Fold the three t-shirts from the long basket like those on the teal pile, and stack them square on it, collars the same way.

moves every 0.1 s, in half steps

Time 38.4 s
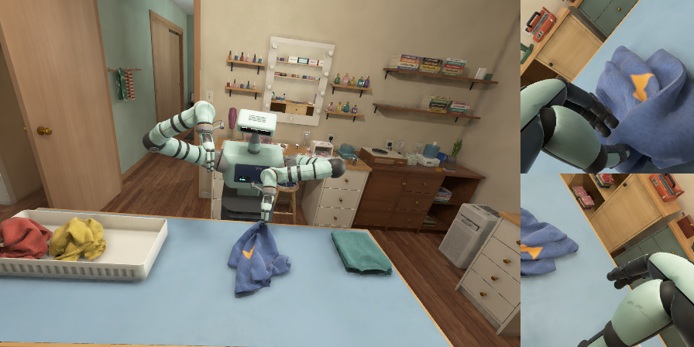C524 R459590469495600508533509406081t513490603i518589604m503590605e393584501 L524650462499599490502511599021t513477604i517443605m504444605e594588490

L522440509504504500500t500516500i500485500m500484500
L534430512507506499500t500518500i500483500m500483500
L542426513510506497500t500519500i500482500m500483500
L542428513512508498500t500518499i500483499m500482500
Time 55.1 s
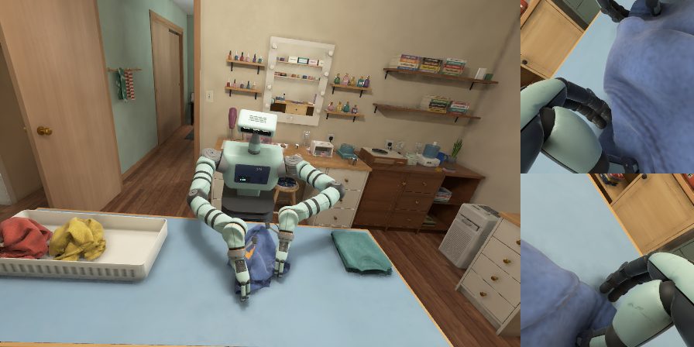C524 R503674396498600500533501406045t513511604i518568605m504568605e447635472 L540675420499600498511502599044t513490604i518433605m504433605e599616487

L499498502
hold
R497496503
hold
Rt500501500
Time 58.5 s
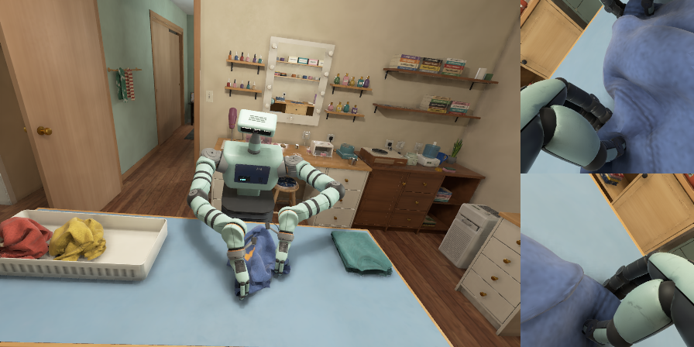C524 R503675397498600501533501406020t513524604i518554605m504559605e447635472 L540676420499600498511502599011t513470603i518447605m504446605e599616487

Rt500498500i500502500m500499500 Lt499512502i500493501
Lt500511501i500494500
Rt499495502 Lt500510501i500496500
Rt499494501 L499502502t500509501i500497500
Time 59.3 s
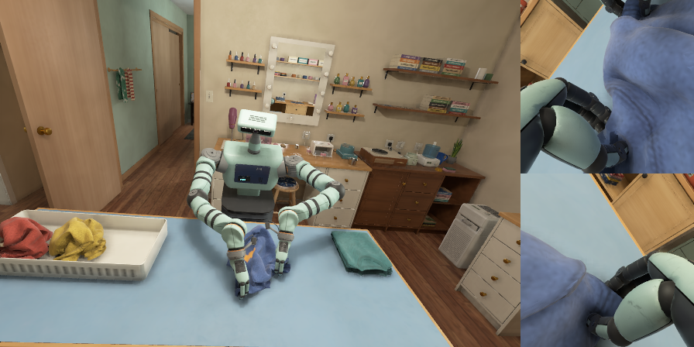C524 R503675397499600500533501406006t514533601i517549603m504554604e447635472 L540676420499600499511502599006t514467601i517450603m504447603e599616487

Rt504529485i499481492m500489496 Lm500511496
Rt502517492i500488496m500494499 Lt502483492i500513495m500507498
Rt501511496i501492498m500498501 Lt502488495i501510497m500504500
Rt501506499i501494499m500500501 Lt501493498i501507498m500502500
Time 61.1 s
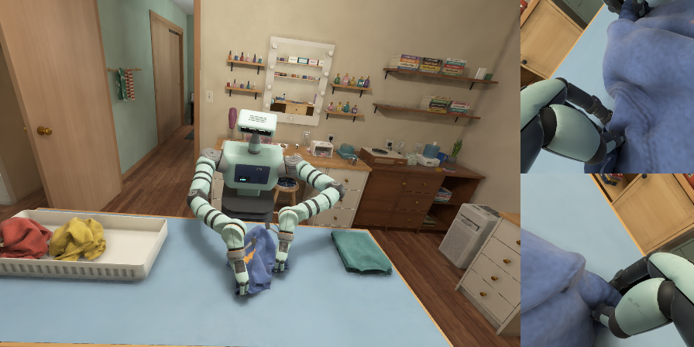C524 R502675396499600500533501406000t514537602i518549605m505548604e447636472 L540676420499600498511502599000t515463602i518452605m502460602e599616487

hold
Lt503467478i497527485m502508495
Rt504532479i498473485
hold
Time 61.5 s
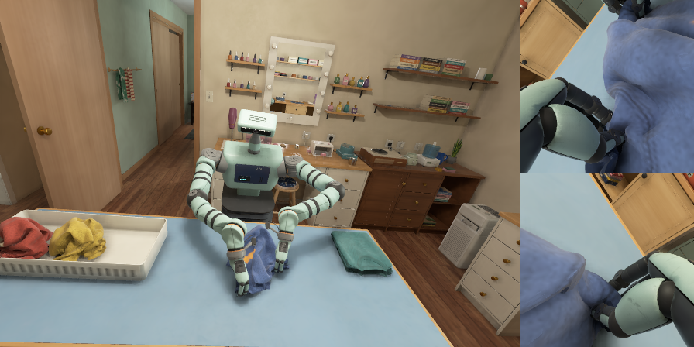C524 R503675396499600500533501406000t514538602i518549605m501544603e447636472 L540676420499600498511502599000t516463602i519452605m505459603e599616487

R499494504 L499496502t503467478m500510495
R494480509m503491495 L501480503
R490464513 L502464505m500510494e503476499
R491454516t504532478m503490495 L501456507
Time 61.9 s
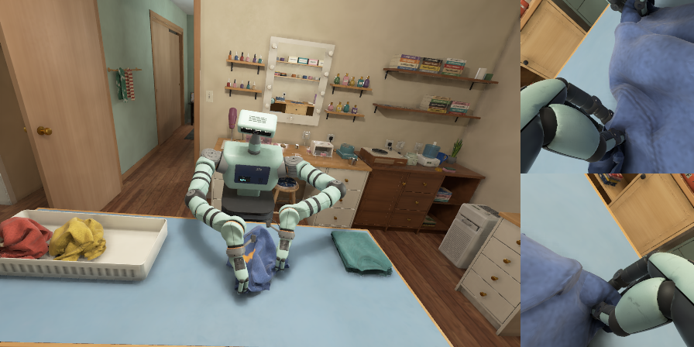C524 R502672397499600500533501406000t515538602i518549605m502544603e444635471 L541672420499600498511502599000t516463603i519452605m503460603e600613487

R490456513i497472485 L503454508t503467477
R490454513 L505454509
R490456513 L503458508
R492458514 L504460506
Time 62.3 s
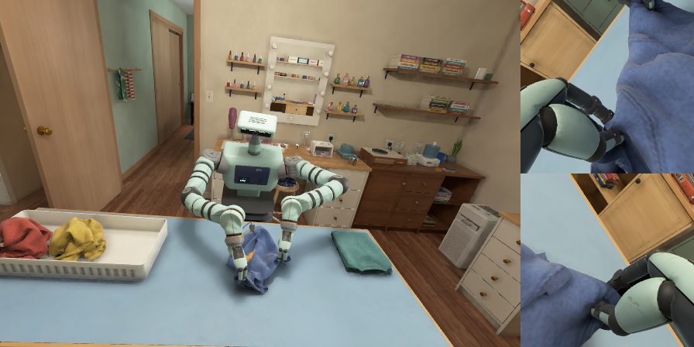C524 R500662400499600500533500406000t516538602i519549606m505545604e440632471 L542663421499600498511502599000t516462603i519451605m503460603e601608489

R490460513 L504458506
R490460513 L504458506
R493462512 L502464505
R497476507 L500478504
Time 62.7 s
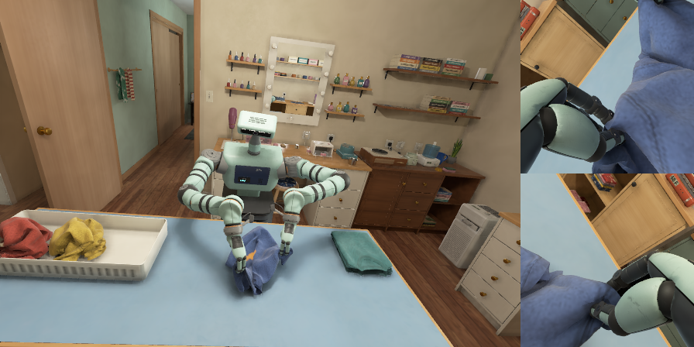C524 R498654402498600500533500406000t516538602i519549606m505545604e438629470 L543655422499600498511502599000t516462603i519451605m503460603e603604490

R499492504
hold
hold
hold
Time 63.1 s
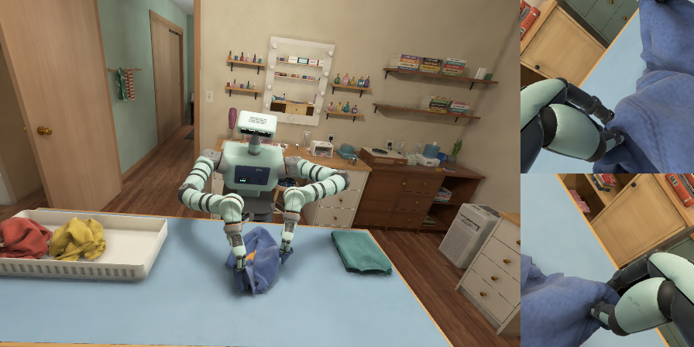C524 R498653402498600500533501406000t516538602i519549606m505545604e438629470 L543654422499600498511502599000t516462603i519451605m503460603e603603490

hold
hold
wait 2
R490470520500504500500 L502470512500496500500
R482442538500508500500e473474502 L503442520500494500500
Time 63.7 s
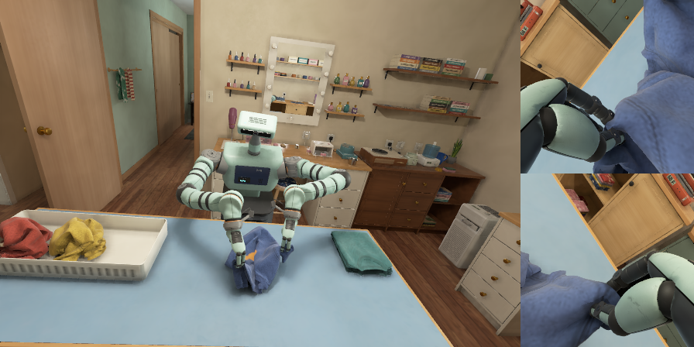C524 R497649405499600500531501405000t516538602i519549606m505545604e436628470 L543650423499600498509502600000t516462603i519451605m503460603e603602491

R479430547500510500500 L501432524500494500500
R479432547500510500500 L503432525500494500500
R479434541502510501500 L505434524500494500500
R480432539502510501500 L504434521500494500500
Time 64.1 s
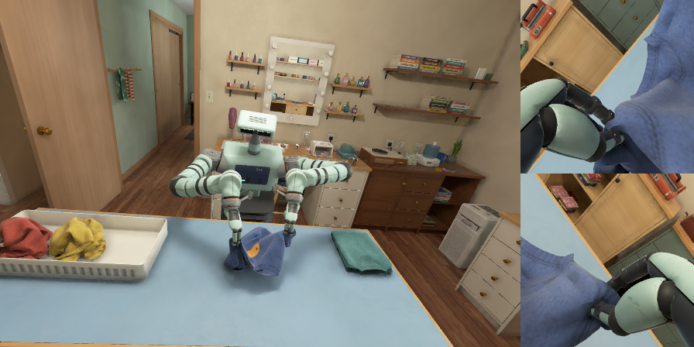C524 R493635414499600500524500403000t516538602i519549606m505545604e429620471 L544636429499600498505502600000t516462603i519451605m503460603e604594494

R481432542502510501500 L504434521501494498500
R480432544502510501500 L504434523501494498500
R478430543500510500500 L504432523500494500500
R478430543500510500500 L504432523500492500500
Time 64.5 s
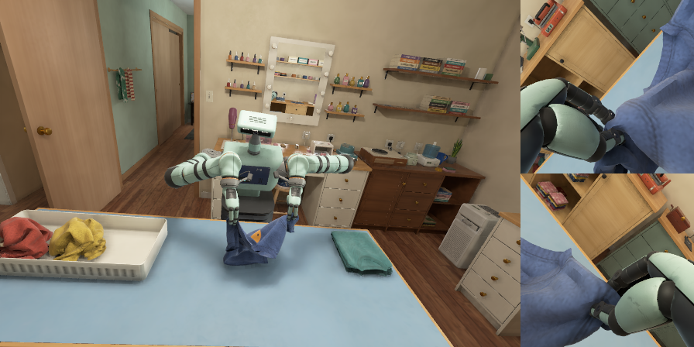C524 R489620423499600500516500401000t515538602i519549606m505545604e424611472 L545621433499600498500502600000t516462603i519451605m503460603e604586498

R480432544502510501500 L504434523500492500500
R480434544502510501500 L504434523500494500500
R480432544502508501500m499489493 L505432524500494500500
R481432542502508501500 L505432524500494500500
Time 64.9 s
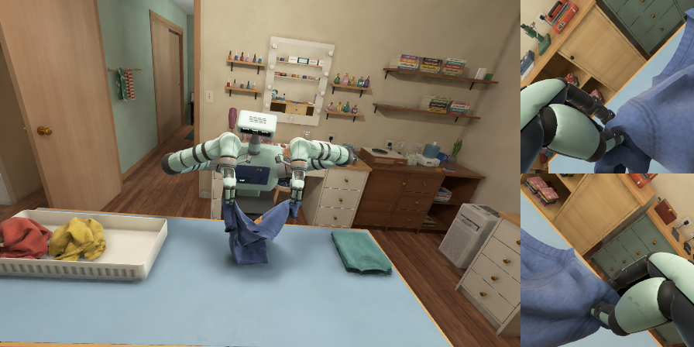C524 R485606432499600500509500400000t515538602i519549606m505545604e420598476 L546607438499600498495502600000t516462603i519451605m503460603e603579502

R487428533500506500500 L502430522
R491424527497502501500 L501426518498498499500
R497424525496500500500e513460512 L501424518496500499500
R498424525 L499424519496500499500
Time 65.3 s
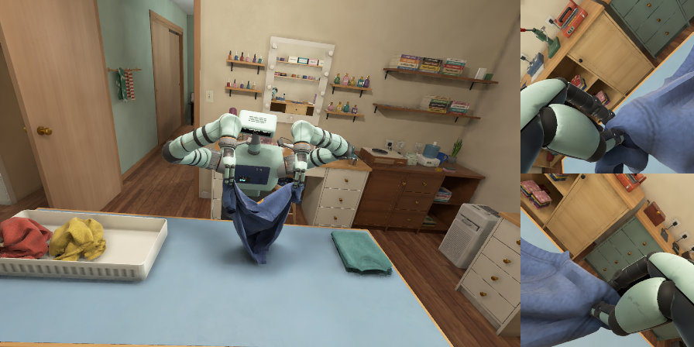C524 R483590438499600498508498400000t515538602i519549606m505545604e420586480 L547591442499600496494504600000t516462603i519451605m503460603e601572505

R497424525496500499500 L500424517496500499500
R496422526496500500500 L500424517496500499500
R496422526496500500500 L499424519496500500500
R496424526496500500500e521462517 L501424520496500500500
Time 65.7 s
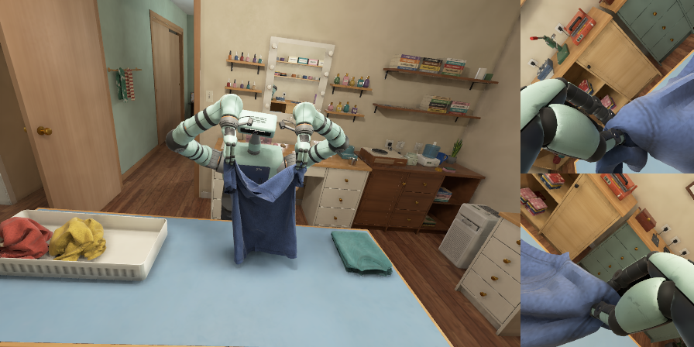C524 R482573443499600495508496400000t515538602i519549606m505545604e423575485 L547574446499600493494507600000t516462603i519451605m503460603e597565509

R496422526496500500500 L501424520494500498500
R497422525496500499500 L500424517
R498424527496500499500 L500422517496498500500
R497430525496500500500e521458528 L500428517496500500500
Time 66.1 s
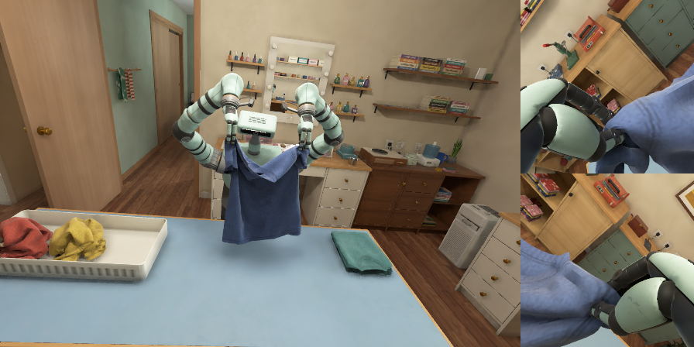C524 R482557448499600493508493401000t515538602i519549606m505545604e428566491 L547557449499600490494509599000t516462603i519451605m503460603e591558512

R498456516i497471484 L499454513
R499484508
hold
hold
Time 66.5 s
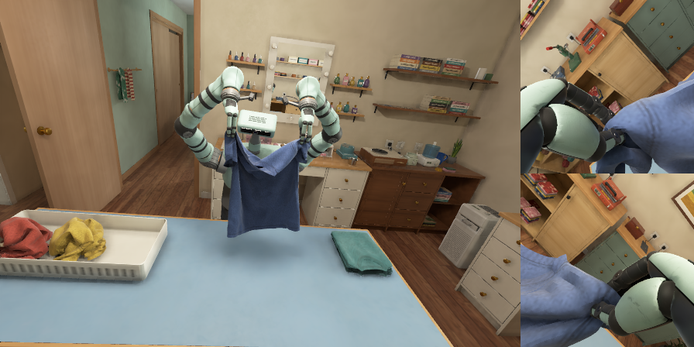C524 R481553449499600492508492401000t515538602i518549606m504544604e429562493 L547554449500599490494510599000t516462603i519451605m503460603e588556513

hold
hold
L499494508
R500496506
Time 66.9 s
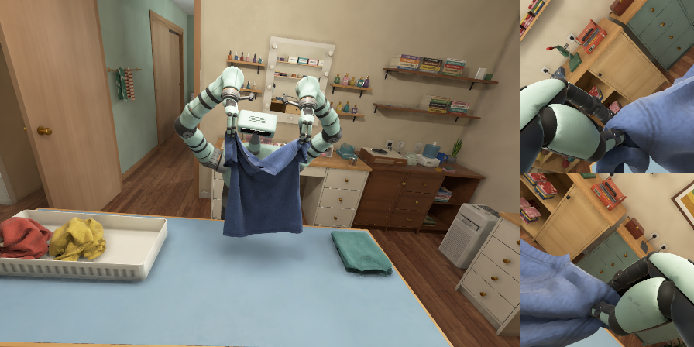C524 R481553449499600492508492401000t515538602i518549606m504544604e429562494 L547554450500599490494510599000t516462603i519451605m503460603e588556513

R500496504
L499496502
hold
hold
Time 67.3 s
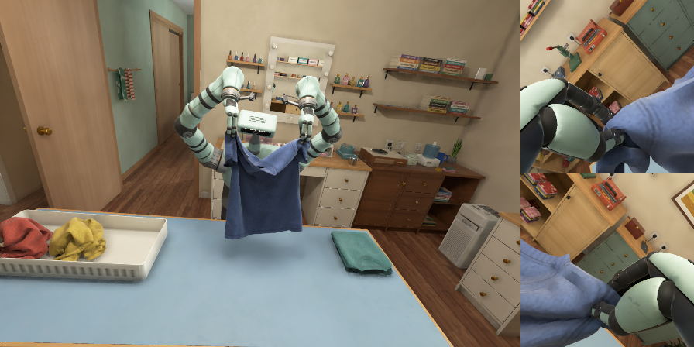C524 R482553449499600492508492401000t515538602i518549606m504544604e429562494 L547554450500599490494510599000t516462603i519451605m503460603e588556513

hold
hold
hold
hold
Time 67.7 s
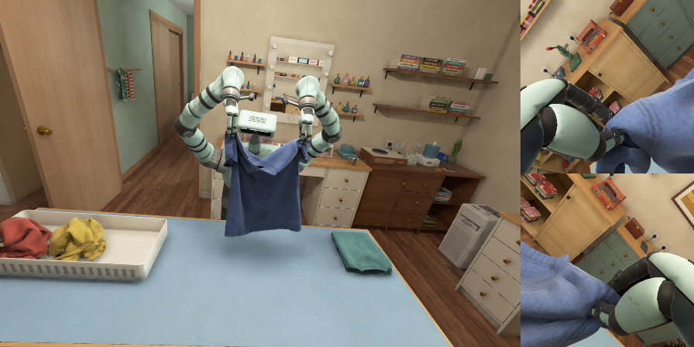C524 R482553449499600492508492401000t515538602i518549606m504544604e429562494 L547554450500599490494510599000t516462603i519451605m503460603e588556513

hold
hold
hold
hold
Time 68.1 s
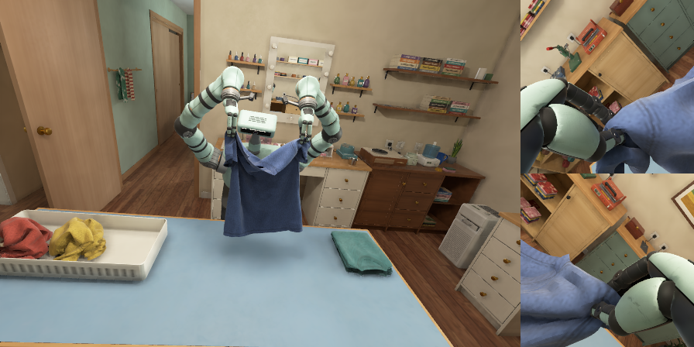C524 R482553449499600492508492401000t515538602i518549606m504544604e429562494 L547554450500599490494510599000t516462603i519451605m503460603e588556513

hold
hold
hold
hold
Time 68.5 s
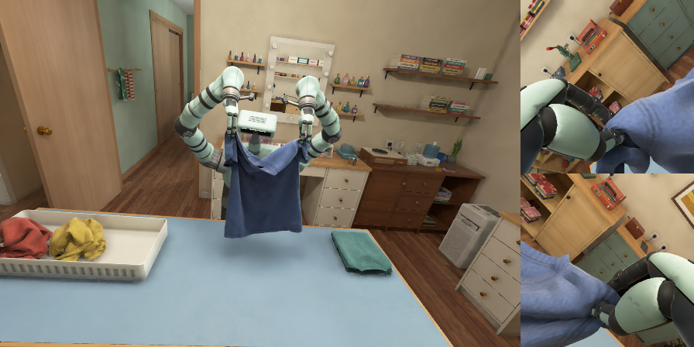C524 R482553449499600492508492401000t515538602i518549606m504544604e429562494 L547554450500599490494510599000t516462603i519451605m503460603e588556513

hold
hold
hold
hold
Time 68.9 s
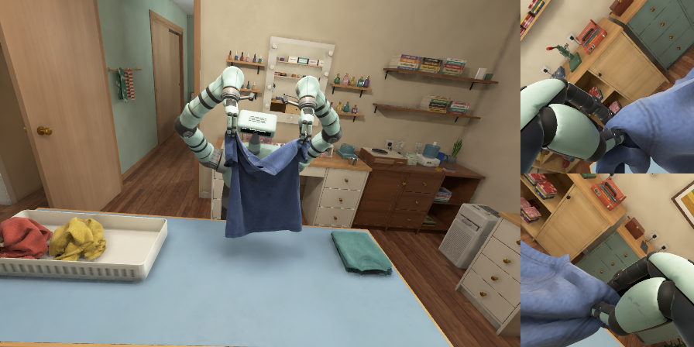C524 R482553449499600492508492401000t515538602i518549606m504544604e429562494 L547554450500599490494510599000t516462603i519451605m503460603e588556513

hold
hold
hold
hold
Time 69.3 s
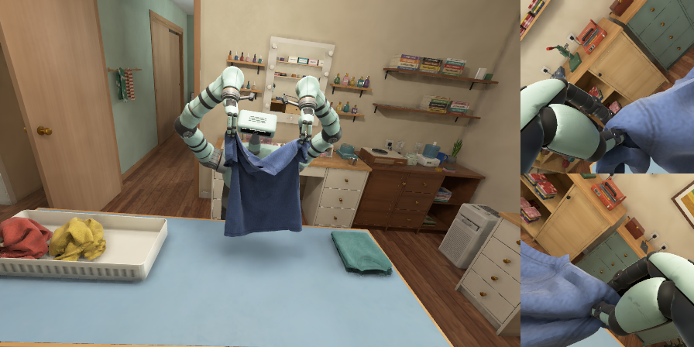C524 R482553449499600492508492401000t515538602i518549606m504544604e429562494 L547554450500599490494510599000t516462603i519451605m503460603e588556513

hold
hold
hold
hold
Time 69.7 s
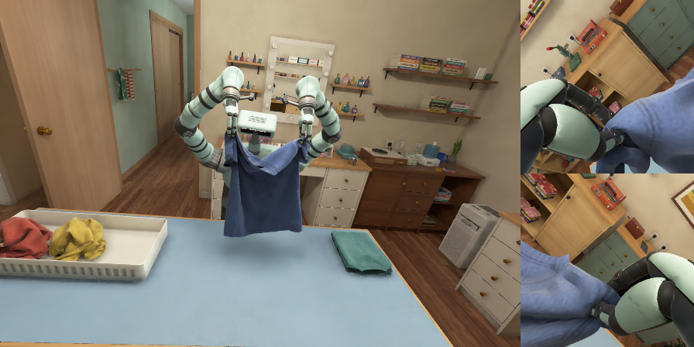C524 R482553449499600492508492401000t515538602i518549606m504544604e429562494 L547554450500599490494510599000t516462603i519451605m503460603e588556513

hold
hold
hold
hold
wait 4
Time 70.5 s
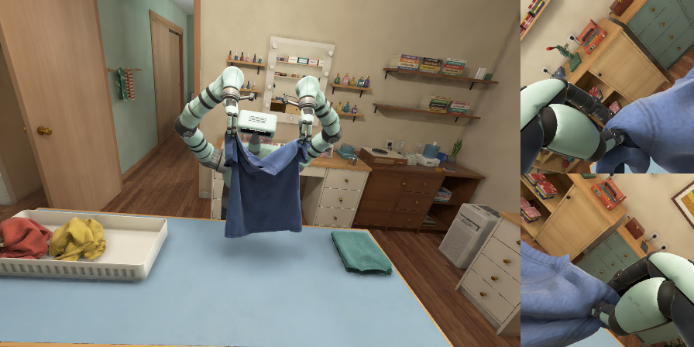C524 R482553449499600492508492401000t515538602i518549606m504544604e429562494 L547554450500599490494510599000t516462603i519451605m503460603e588556513

R490498503 L513498505
R480498501 L526498506
R478496502 L530498506
R478496502 L530498506
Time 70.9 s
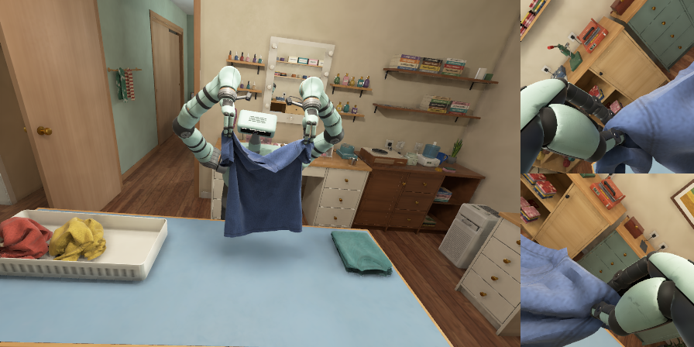C524 R478553449499600492508492401000t515538602i518549606m504544604e427562494 L551554450500599490494510599000t516462603i519451605m503460603e592557514

R478498502 L530496506
R480498501 L526496504
R487496501 L516498502
hold
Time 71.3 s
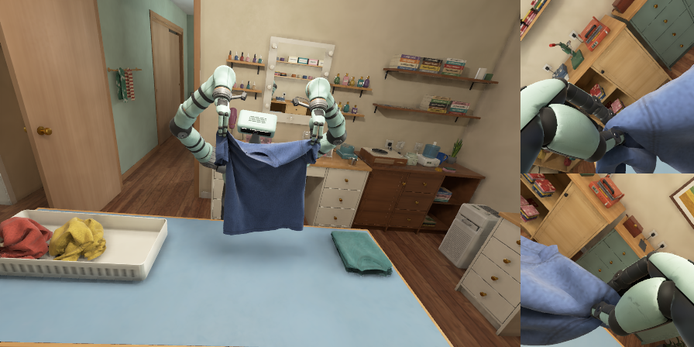C524 R474553449499600492508492401000t515538602i518549606m504544604e424563494 L557554450500599490494510599000t516462603i519451605m503460603e595558515

hold
hold
R500498504
hold
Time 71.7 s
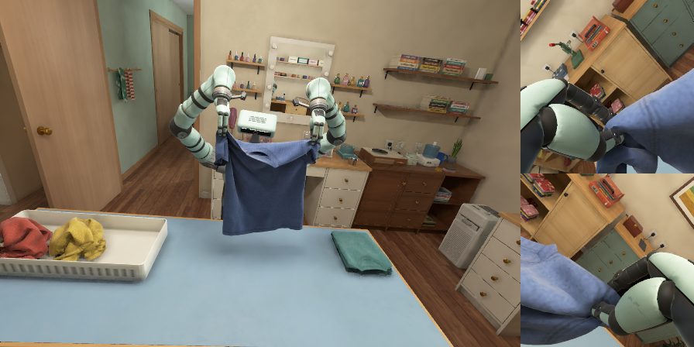C524 R474553449499600492508492401000t515538602i518549606m504544604e424563494 L557554450500599490494510599000t516462603i519451605m503460603e595558515

L499498502
hold
hold
hold
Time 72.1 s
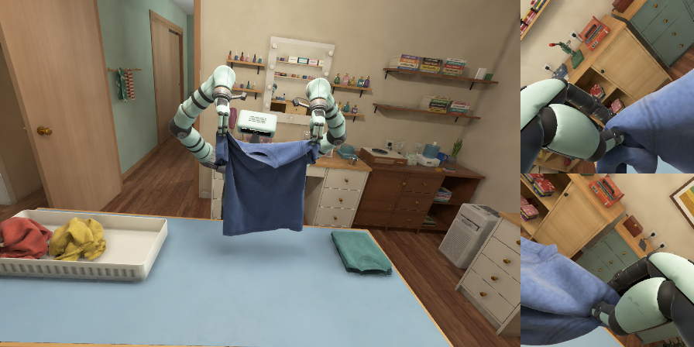C524 R474553449499600492508492401000t515538602i518549606m504544604e424563494 L557554450500599490494510599000t516462603i519451605m503460603e595558515

hold
hold
hold
hold
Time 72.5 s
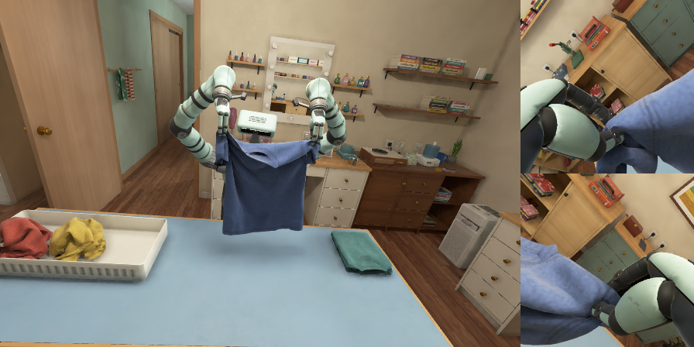C524 R474553449499600492508492401000t515538602i518549606m504544604e424563494 L557554450500599490494510599000t516462603i519451605m503460603e595558515

hold
hold
hold
hold
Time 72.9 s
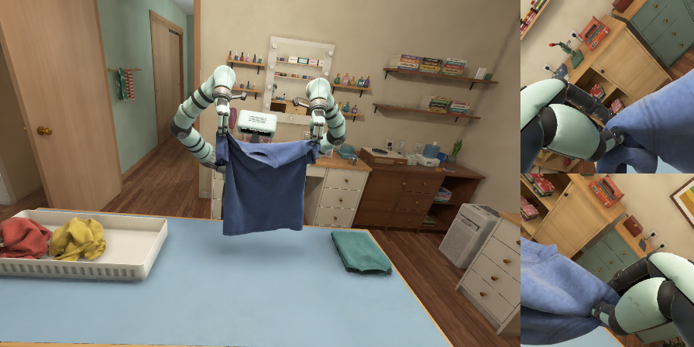C524 R474553449499600492508492401000t515538602i518549606m504544604e424563494 L557554450500599490494510599000t516462603i519451605m503460603e595558515

hold
hold
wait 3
R502496468487500499500 L503498467487500499500
R504498431477500499500 L504500431477500499500
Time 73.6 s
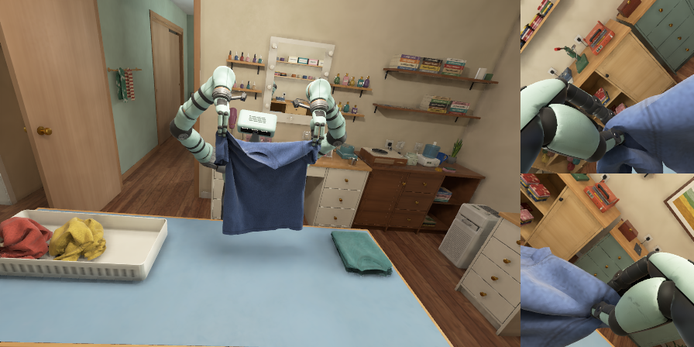C524 R475553444499599486508486401000t515538602i518549606m504544604e425564493 L557554445500599484494516598000t516462603i519451605m503460603e595559513

R505504413475500498500 L506504416473500498500
R504504415473500498500 L506504416473498498500
R504502422471502497500 L504500422471500497500
R503500424470502499500 L501498423470500499500i497528484
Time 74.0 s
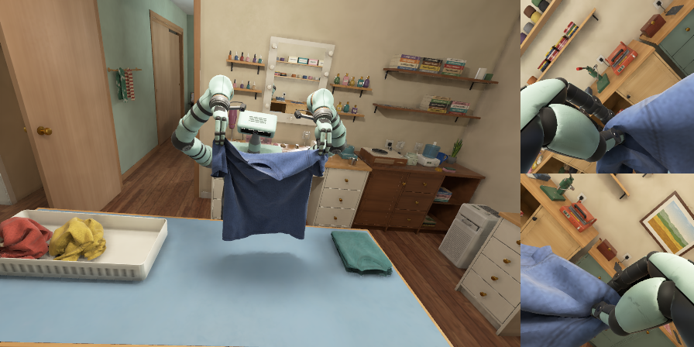C524 R476555423501594467507467406000t515539602i518549606m504545604e429573485 L558555425502594465494535593000t516462603i519451605m503460603e593565506

R504500422470500499500 L504498422470500499500
R505502418471500497500 L504500420471500497500
R505504418470500499500 L505502418471500497500
R502504419470500499500 L505502418470500499500
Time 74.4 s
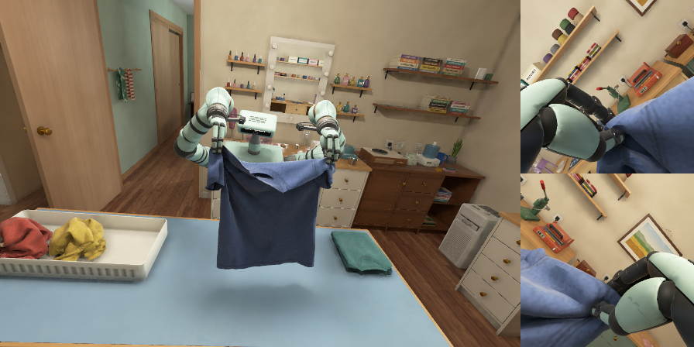C524 R477556404502586449506449414000t515539602i518549606m504545604e433579480 L559555405503585447495553585000t515462602i518451606m503460603e590571499

R502502419471500497500 L502502419470500499500e477524471
R502500419470500499500 L502502421468500498500
R502500419470500499500 L504500422468500498500
R504504420471500497500 L504502422471500497500
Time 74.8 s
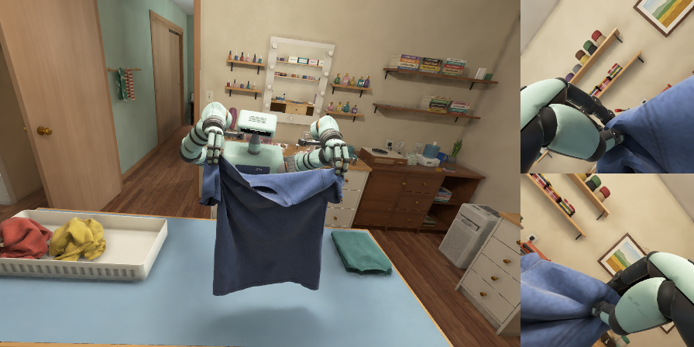C524 R478557384503574433505433426000t515539602i518550606m504545604e438583477 L560556386504572430495570572000t515462602i518451606m503460603e584576492

R504504420468500498500 L504504420471500497500
R504508426472500500500 L505506424473500498500
R503522460 L504520458
R499536497496500500500 L501534496496500500500
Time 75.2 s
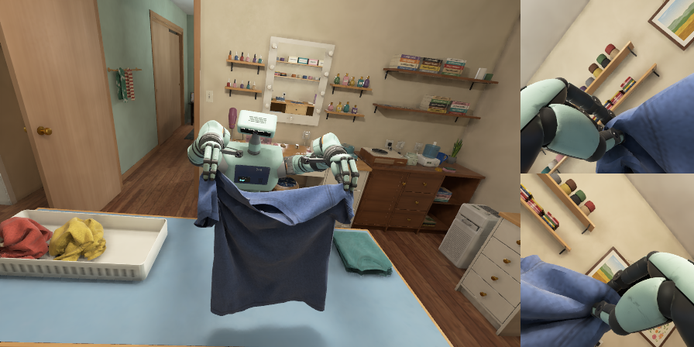C524 R478561370503564423505423436000t515539602i518550606m504545604e448585476 L561559372504562422496578562000t515462602i518451606m503460603e573581486

R498542514500500500500 L499542513502500501500
R498546516504500500500 L498544514504500500500e534518501
R497548512507500499500 L499546513504500500500
R498546514507500499500 L498546514506500500500
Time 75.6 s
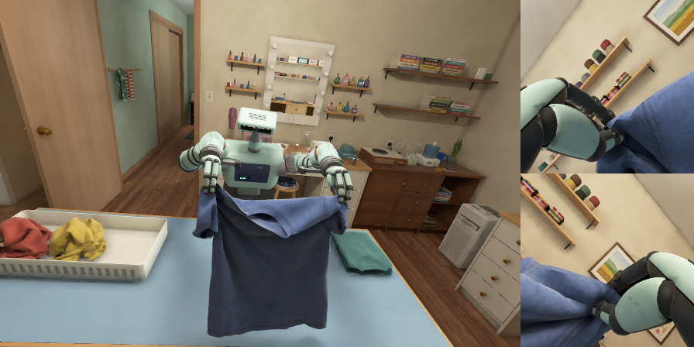C524 R478572373503567425505425434000t515539602i518550606m504545604e438592474 L561570375504564424496577564000t515462602i518451606m503460603e583584487

R497554529511500500500 L497554529513500501500
R497550546514500502500 L497548546516500502500e545508516
R495546554516500502500e455530499 L496546557516500502500
R496544559519498501500 L494544562516500502500e540504518
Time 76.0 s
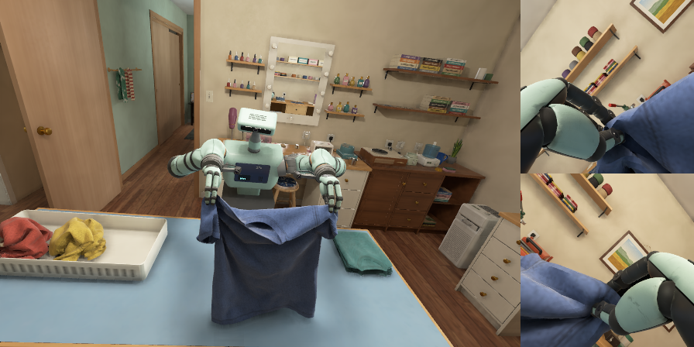C524 R477585383503574433505433426000t515539602i518550606m504545604e428599474 L560583385504572431495569572000t515462602i518451606m503460603e593588490

R495550554519498501500e465528501 L496552557519500501500
R496540559517500500500 L496540557519500501500e530494521
R495556554521500502500e472528500 L495554554519500501500
R495540556519500501500 L495538556517500500500e524492521
